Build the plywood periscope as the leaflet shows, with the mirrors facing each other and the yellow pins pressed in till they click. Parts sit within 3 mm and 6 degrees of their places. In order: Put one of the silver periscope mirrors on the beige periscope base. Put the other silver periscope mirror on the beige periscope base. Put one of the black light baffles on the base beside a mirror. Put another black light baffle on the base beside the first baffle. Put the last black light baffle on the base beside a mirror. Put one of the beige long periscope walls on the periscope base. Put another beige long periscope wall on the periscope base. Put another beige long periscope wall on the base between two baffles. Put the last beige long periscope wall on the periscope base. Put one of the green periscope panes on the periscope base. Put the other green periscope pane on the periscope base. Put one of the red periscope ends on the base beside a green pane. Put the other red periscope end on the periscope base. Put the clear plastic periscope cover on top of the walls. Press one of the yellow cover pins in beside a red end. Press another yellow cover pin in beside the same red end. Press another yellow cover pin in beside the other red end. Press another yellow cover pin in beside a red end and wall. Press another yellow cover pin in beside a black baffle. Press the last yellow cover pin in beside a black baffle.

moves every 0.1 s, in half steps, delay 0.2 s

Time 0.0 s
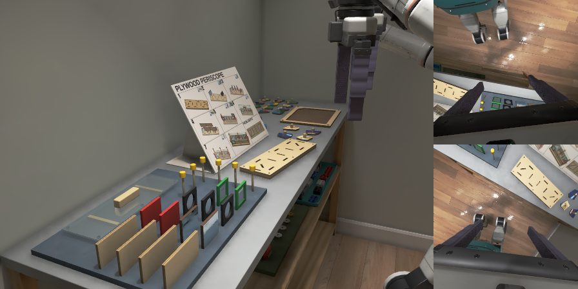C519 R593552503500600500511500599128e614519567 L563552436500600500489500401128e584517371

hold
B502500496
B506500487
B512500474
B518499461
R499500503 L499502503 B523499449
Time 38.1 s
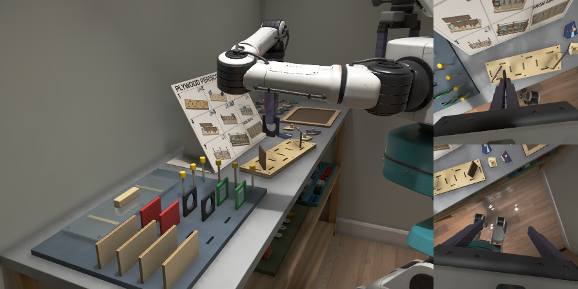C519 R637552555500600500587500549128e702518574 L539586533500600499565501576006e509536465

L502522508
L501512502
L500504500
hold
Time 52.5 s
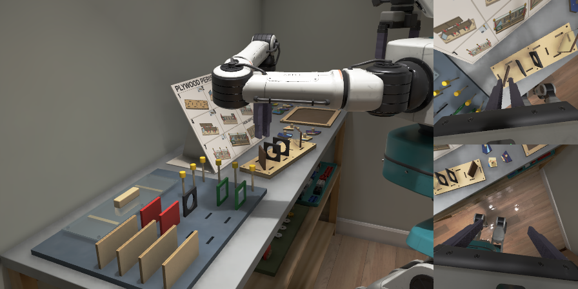C519 R637552555500600500587500549128e701519575 L529595522500600500587500550018e507542455

L433502411498538501500
L433500411498538501503
L433500411498538501500
L433500411498540501500
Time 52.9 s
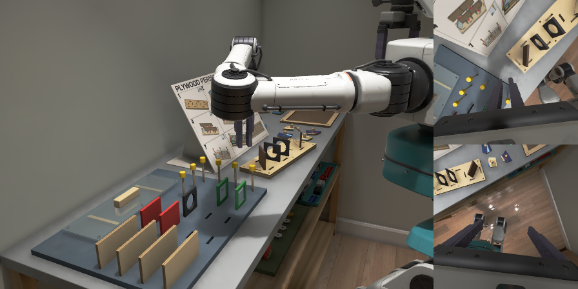C519 R637552555500600500587500549128e701519575 L515595503500600500597500523023e507542432

L433500411498540501500
L433500411500538500500
L435500413500538500500
L435500413498538501503
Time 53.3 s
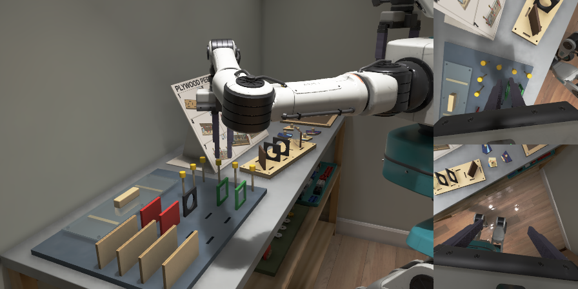C519 R637552555500600500587500549128e701519575 L502595486500600500600500497021e512542413

L437502418498536501500
L443506427498532501500
L459520443499526502500e517506472
L472532462501518502500
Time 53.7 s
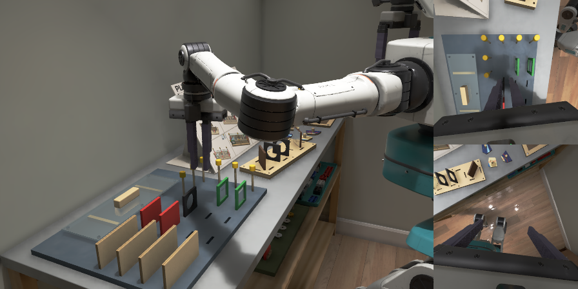C519 R637552555500600500587500549128e701519575 L488595467500600500595500470021e519541400

L484532482
L496524493498502501500
L500512500
L501504502
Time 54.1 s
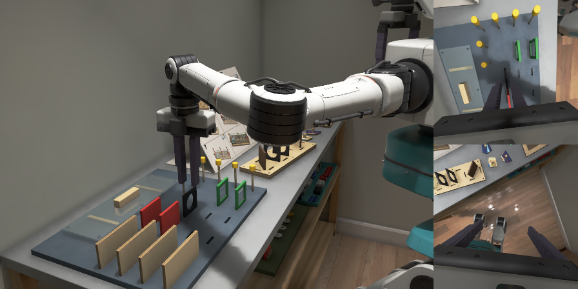C519 R637552555500600500587500549128e701519574 L481601458500600500590500457024e522542395

hold
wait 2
L500518500
L500536500
L499542498
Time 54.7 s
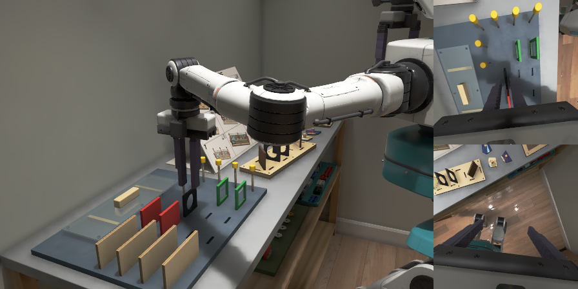C519 R637552555500600500587500549128e701519574 L481602458500600500590500457024e522542396

L499538498
L500524500
hold
hold
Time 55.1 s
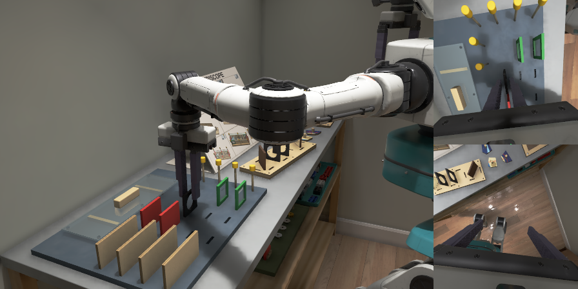C519 R637552555500600500587500549128e701519574 L481610458500600500590500457024e522542395

L500498500500500500477
hold
L500500500
hold
hold
